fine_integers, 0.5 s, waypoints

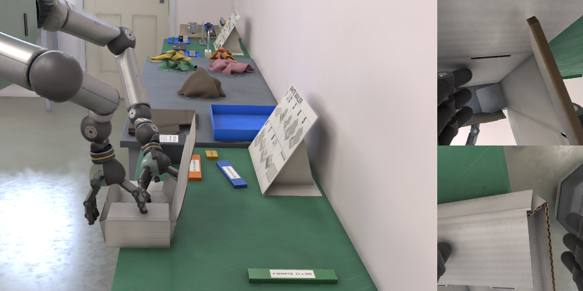R 425 -98 79, 20 -1 -98, -98 -7 -20, 117, tips 0 -71 143, 23 63 146, 0 63 146, -23 63 146. L 506 105 46, 41 -76 -50, 91 35 21, 82, tips 0 52 145, 23 -47 147, 0 -48 147, -23 -48 147. Base. Camera 831 -1364 758, -11 93 -35, 99 13 4
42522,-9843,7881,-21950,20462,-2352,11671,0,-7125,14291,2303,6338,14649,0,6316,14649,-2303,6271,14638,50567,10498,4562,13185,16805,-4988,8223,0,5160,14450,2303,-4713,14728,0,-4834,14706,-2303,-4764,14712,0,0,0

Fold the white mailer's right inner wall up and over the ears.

39667,-10489,6282,-23851,18079,-2797,10892,0,-5602,14656,2303,6284,14648,0,6280,14657,-2303,6280,14663,50421,10439,4234,13317,16810,-4927,7968,0,4902,14482,2303,-4737,14668,0,-4842,14705,-2303,-4773,14710,-1,-6,-4
